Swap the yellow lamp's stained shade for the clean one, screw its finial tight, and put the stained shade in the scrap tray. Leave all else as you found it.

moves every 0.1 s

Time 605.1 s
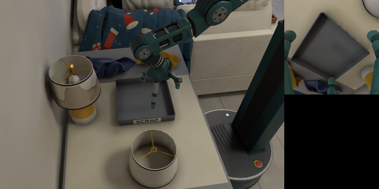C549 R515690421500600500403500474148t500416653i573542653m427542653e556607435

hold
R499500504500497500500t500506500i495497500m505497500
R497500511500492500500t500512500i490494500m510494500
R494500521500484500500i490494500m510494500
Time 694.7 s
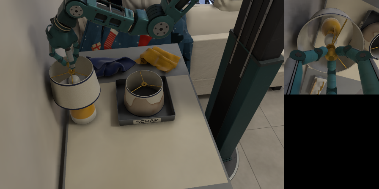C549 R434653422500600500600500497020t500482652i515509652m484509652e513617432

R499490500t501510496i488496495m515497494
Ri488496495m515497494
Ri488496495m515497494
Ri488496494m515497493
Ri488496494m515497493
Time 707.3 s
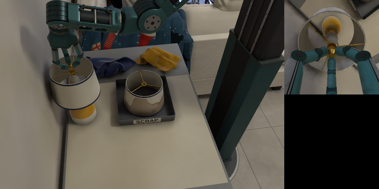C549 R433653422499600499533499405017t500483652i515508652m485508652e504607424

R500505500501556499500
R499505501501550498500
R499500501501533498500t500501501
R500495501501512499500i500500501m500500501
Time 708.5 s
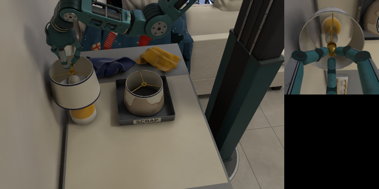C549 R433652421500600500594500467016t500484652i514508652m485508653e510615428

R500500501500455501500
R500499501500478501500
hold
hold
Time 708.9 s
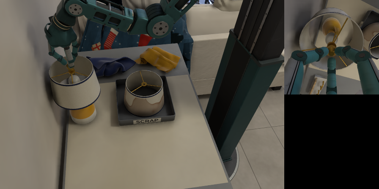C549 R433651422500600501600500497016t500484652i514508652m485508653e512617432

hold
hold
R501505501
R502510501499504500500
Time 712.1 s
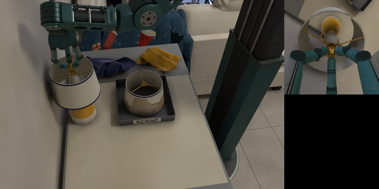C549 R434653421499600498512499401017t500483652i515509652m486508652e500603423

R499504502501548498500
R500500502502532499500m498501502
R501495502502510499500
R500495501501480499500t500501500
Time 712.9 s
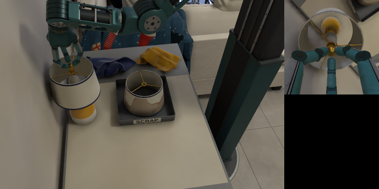C549 R434652421501600499558499418017t500484652i515508652m485509653e504607424

R500501502500437501500
R499501501500437501500
R500500501500440501500
R500504501500459501500
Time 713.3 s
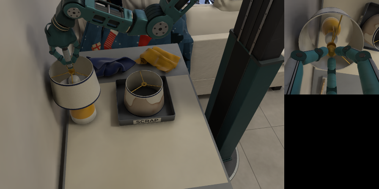C549 R434652422500600500599500490017t500483652i515508652m485509653e512616431

R500509501500485500500
R501509500500519499500
R501506500500546499500
R500506500500561499500
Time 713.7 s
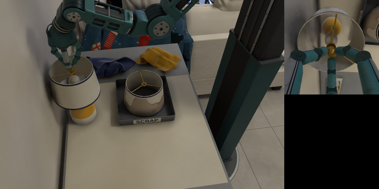C549 R434653422500600499591500458017t500482652i515508652m486508652e511616430

R499506500500564499500t500501500
R499506501501565499500
R500505501501564499500t500501501
R500505501501561499500
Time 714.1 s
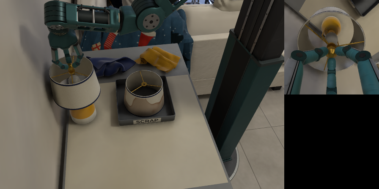C549 R434653421499600498525499403017t500483652i515509652m486508652e502606424

R500505501501556498500
R500502501501544498500
R501497501501524498500
R501495501501497499500m500500501
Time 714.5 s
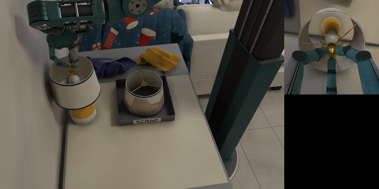C549 R434653422500600499477499403018t500483653i515509653m485509653e493592422

R500496501501467500500
R501498500500447500500
R502498501500438500500m501500499
R502499501500437500500
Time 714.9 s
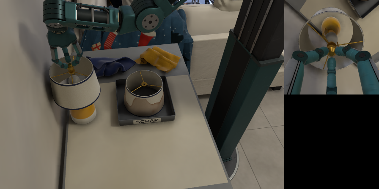C549 R434652422501600499549499413017t500484653i515508652m485508653e502606424

R501501502500437501500
R500501501500437501500t500500499
R500501501500437500500
R499500501500449501500
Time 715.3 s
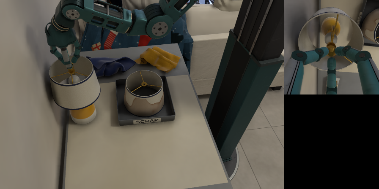C549 R434652422501600500598499482017t500484652i515508652m486508652e511616430

R500500501500472501500
hold
hold
R500500500
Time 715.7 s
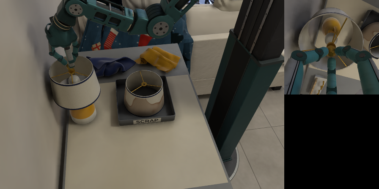C549 R434652422500600500600500496017t500484652i515508652m486508652e512617432

R500503500
R500508500
R500510500500511500500
R501507500500534499500
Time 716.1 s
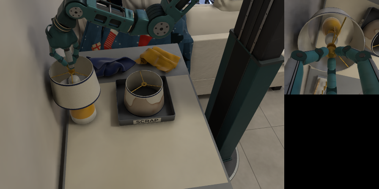C549 R434653422500600500599500486017t500484652i515508652m486508651e512617432

R501506499500554499500t500499501
R499507499501562499500m499500501
R499506500501564499500m499501502
R500506500501564499500
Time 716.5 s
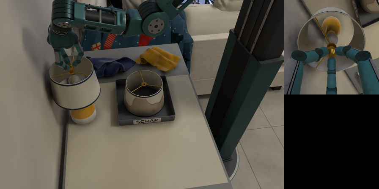C549 R434653422500600499554499416017t500483652i515509652m486508652e507611425

R500506500501561499500
R499506501501556499500
R499506501501550498500
R500502501501535498500m498501502
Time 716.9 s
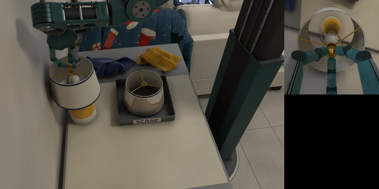C549 R433653421500600500483500401017t500483652i515509653m486508652e495595422

R500497501
R500496501500488499500
R500497500500463500500
R502499500500446500500m501500499
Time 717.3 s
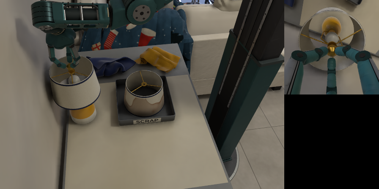C549 R433652421500600500509500400019t500483653i515509652m484509654e497597422

R503498501500440500500
R502499501500438500500
R500501501500437501500
R499501501500437501500
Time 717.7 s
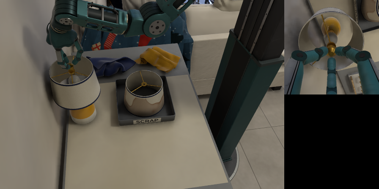C549 R434652422500600500583500444018t500483653i515508652m485509653e508612426

R500501501500437500500
R500503501500450500500
R501508501499474501500
R501509500499506500500
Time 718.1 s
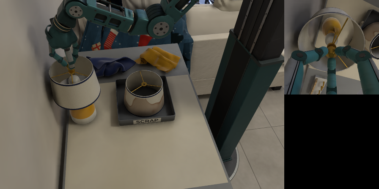C549 R434653422499600500600501496017t500483653i515508652m486508652e512617432

R501507500500536499500
R500507500500556499500t500501499
R500507500500564499500
R500506500500565499500
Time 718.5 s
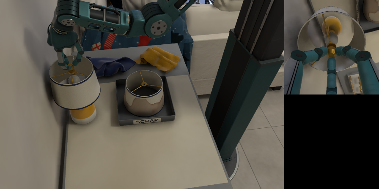C549 R434653422499600499570499429017t500482652i515509652m486508652e509613427

R500506500501565498500
R500506500501562498500
R500505501502556498500t500502500
R500505501502550499500
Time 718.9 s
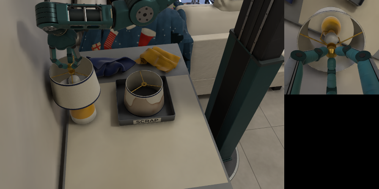C549 R433654421499600499496499400018t500483652i515509652m486508652e498599422

R500500501501533499500
R501495501501512499500
R500495501501483499500
R501497500500458499500
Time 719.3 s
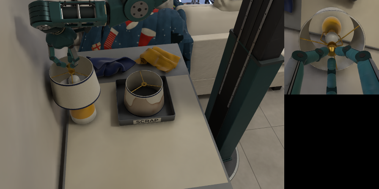C549 R433652422500600500494500400017t500484652i515508652m485509653e495594422

R502499500500443500500t500499500
R502499501500438500500
R502500501501437500500
R500500502500437501500
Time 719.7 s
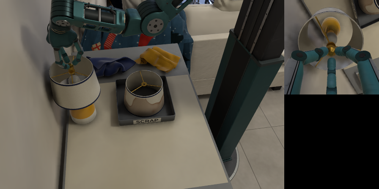C549 R434652421501600500573499431018t500483652i515508652m485509653e506610425

R500501501500437501500
R499501501500438501500
R500504501500457500500
R500509501
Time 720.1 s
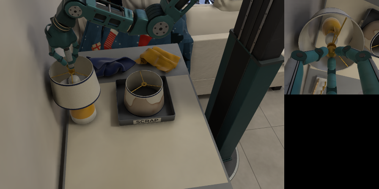C549 R434653422500600501600500496018t500483652i515508652m485509653e512617432

R501510500499516500500
R501507500500544499500
R500506500500560499500
R500506500501564499500
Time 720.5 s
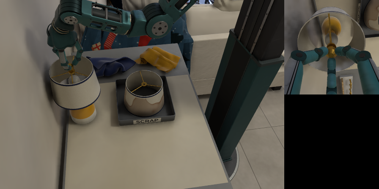C549 R434654422500600499580500441018t500483652i515509652m485508652e510614428

R500506500501565499500
R500506500501565499500
R500505501501560499500
R500505501501554498500
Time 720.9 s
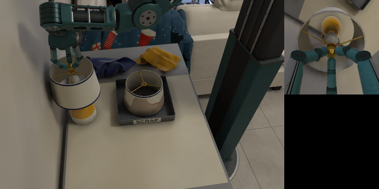C549 R434654421499600499508499400018t500483652i515509652m485508652e500602423

R500504501501545498500
R500499502501528499500t500501501m500500501
R500495502501504499500
R500495501501474499500
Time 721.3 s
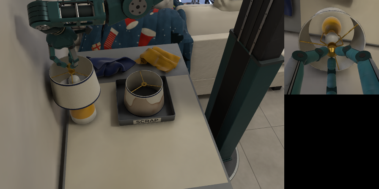C549 R433653422500600499483499401017t500483653i515509652m485509653e494592422

R500497500500452500500
R502499500500441500500t500500499m500500499
R502499501500438500500
R502500501501437500500
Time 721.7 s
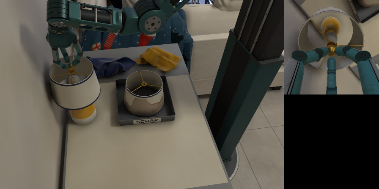C549 R434652421501600499561499421017t500484652i515508652m485508652e504608424

R500501502500437501500
R500501501500437501500
R499500501500442501500
R500500500500464501500
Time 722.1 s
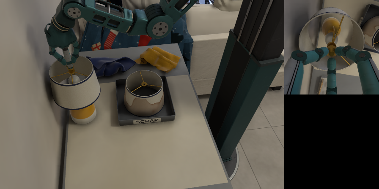C549 R433652422500600501600500492017t500484652i515508652m485508652e512616431

R500500501499486500500
hold
hold
R500506499
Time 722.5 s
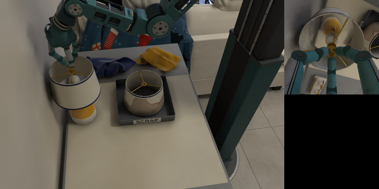C549 R433652422500600500600500497017t500484652i515508652m485508652e512617432

R500510499500505500500
R501509499500525500500
R502506500500548499500m500500501
R501506500501561499500
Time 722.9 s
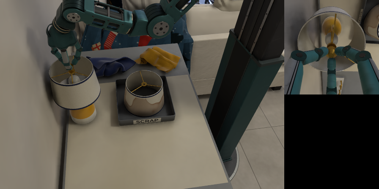C549 R434654422500600499589500455017t500483652i515508652m486508652e511616429

R500506499501564499500
R500506499501564499500
R501506500501563499500t500500501
R500505500501558498500m499501502
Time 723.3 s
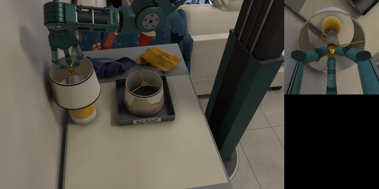C549 R434654421499600499522499402017t500483652i515509652m486508652e502605423

R500505500501553498500
R500503500501541499500
R501498501501523499500
R501496501500497499500i499499500
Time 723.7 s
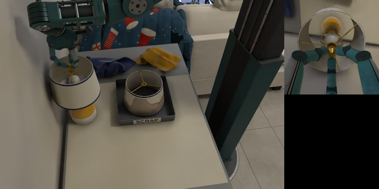C549 R434653421500600500477500403018t500483653i515509652m485509653e493591422

R500497501500469499500
R501498500500448500500t500500499
R502499500500439500500m500500499
R502499501500438500500m501500499
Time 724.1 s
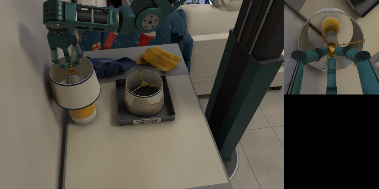C549 R434652421501600499546499411017t500483652i514508652m485509653e502605423

R501500501500437500500
R500501501500437501500
R500501501500437501500
R500502502500446501500
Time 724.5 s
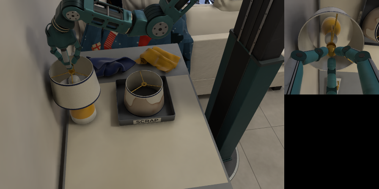C549 R434652422500600500598500479017t500483652i514508652m485508653e511616429

R500506501500469501500
R501509500499499500500
R501507500499531499500
R501506500500553498500i501500500
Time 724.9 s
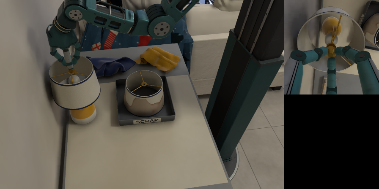C549 R434653422500600499595500470017t500482652i514508652m486508652e512617431

R500506500501563498500
R500506500501565499500t500501500
R500506500501565499500
R500506501501562499500t500501501m499501501
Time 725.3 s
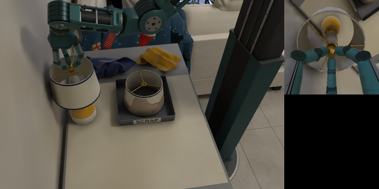C549 R434654421499600498537499407017t500483652i515509652m486508652e504608424

R500506501501557498500
R500506501501552498500
R501502501502537498500
R501497501
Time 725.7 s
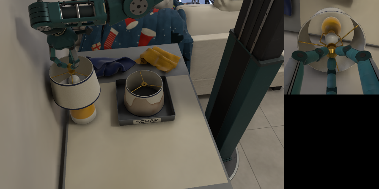C549 R434653422500600500477500403018t500484653i515509653m485509653e494592422

R500496501501489499500
R500497501500462500500
R502499500500445500500
R503498501500438500500
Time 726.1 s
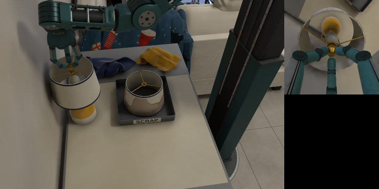C549 R433653421501600499532499405018t500484653i515509652m485509653e500602423

R502499501500437500500
R500500502500437500500m501500500
R499501501500437501500
R500500501500437501500
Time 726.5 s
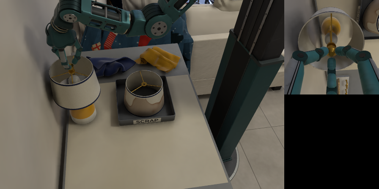C549 R434652422501600500594499465017t500484653i515509652m485509653e510614428

R500503501500452501500
R500508501500477501500
R501510500499509500500
R501507500499539499500
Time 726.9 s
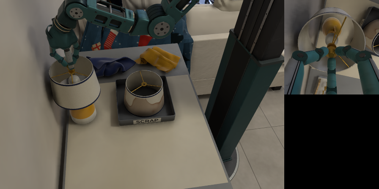C549 R434653422499600499599501484017t500483653i515509652m486508652e513617431

R501507500500558498500t500500499
R500507500501564498500t500500499
R500506500501565498500
R500506501501565499500
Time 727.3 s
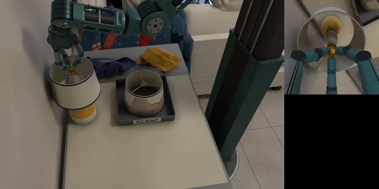C549 R434654421500600498551499414017t500483652i515509652m486508652e506610425

R500505501501561499500m499501501
R500505501502555499500i499499500
R500505501501548498500
R500500501501532498500m498501501
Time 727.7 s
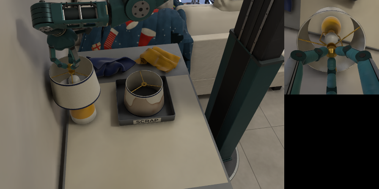C549 R433654421499600499482499402018t500483652i516509653m486508652e495595422

R500495502501512499500i498499500
R500495501501484499500m498501501
R501496501501459500500m500500501
R502499500500444500500m501500500
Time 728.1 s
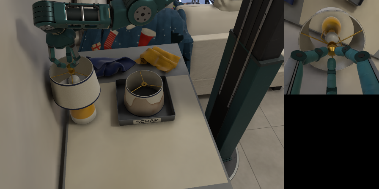C549 R433652422500600499513499401018t500483652i514508653m484509653e497598422

R503499501500439500500i500500499
R501500501500438500500
R500501501500437501500i501501500
R500501501500437501500
